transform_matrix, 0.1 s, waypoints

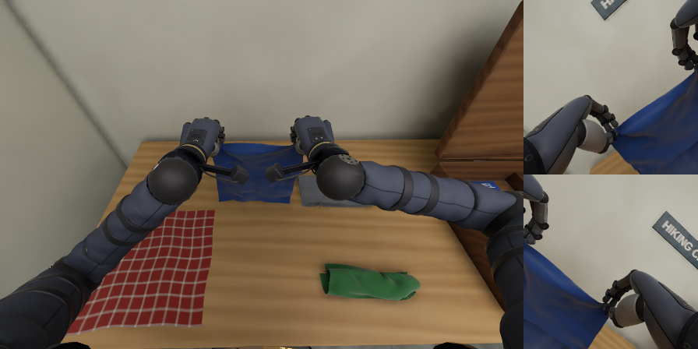R 539 -91 308, 58 4 -81, 81 10 58, 0, tips 15 40 123, 23 55 125, 6 53 124, -10 42 56, -22 42 51. L 535 111 307, 58 -3 -81, -81 8 -58, 0, tips 15 -42 122, 23 -57 125, 6 -55 124, -10 -43 56, -22 -42 51. Base. Head 0 50. Camera 127 0 671, 64 0 -77, 0 -100 0
right matrix: -0.104 0.808 0.580 0.539 0.994 0.098 0.042 -0.091 -0.023 0.581 -0.814 0.308; gripper: 0.000; thumb: 0.015 0.040 0.123; index: 0.023 0.055 0.125; middle: 0.006 0.053 0.124; ring: -0.010 0.042 0.056; little: -0.022 0.042 0.051
left matrix: -0.078 -0.808 0.583 0.535 -0.997 0.077 -0.027 0.111 -0.023 -0.584 -0.812 0.307; gripper: 0.000; thumb: 0.015 -0.042 0.122; index: 0.023 -0.057 0.125; middle: 0.006 -0.055 0.124; ring: -0.010 -0.043 0.056; little: -0.022 -0.042 0.051
base: 0.000 0.000 0.000
head: 0.000 0.872

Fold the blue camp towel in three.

right gripper: 0.001; thumb: 0.016 0.048 0.120; index: 0.022 0.049 0.123; middle: 0.006 0.049 0.122; ring: -0.010 0.041 0.057; little: -0.021 0.041 0.052
left matrix: -0.078 -0.808 0.584 0.535 -0.997 0.077 -0.027 0.112 -0.023 -0.584 -0.812 0.306; thumb: 0.016 -0.048 0.120; index: 0.022 -0.053 0.123; middle: 0.005 -0.052 0.123; little: -0.021 -0.041 0.052
head: 0.000 0.875
